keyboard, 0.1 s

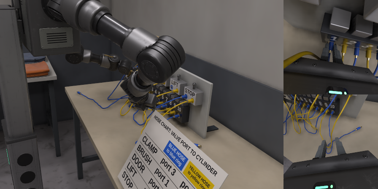R 53 492 1070, 35 70 62, 87 0 -49, 30. L 27 620 1638, 55 79 25, 42 0 -91, 13. Base. Camera 687, 1 37 93, 100 -3 0

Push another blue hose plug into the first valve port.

L> a3 s1 x13
